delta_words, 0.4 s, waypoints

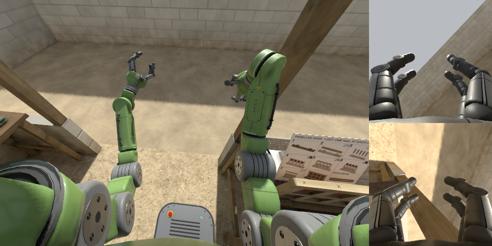R 254 412 510, 4 82 58, -6 -57 82, 50, tips 18 -33 146, 18 33 146, -18 33 147, -18 -33 146. L -196 331 642, 33 -39 86, 68 73 7, 58, tips 18 37 146, 18 -37 146, -18 -37 146, -18 37 146. Base. Head 6 53. Camera 1547, 0 80 60, 100 0 0

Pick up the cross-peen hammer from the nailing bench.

R down 1 away 1 tipaway 0 open 1t500500500i500501500m500500499r500500500 L down 1 away 1 open 1t500500500i500500500m500500500r500501500 B390493503
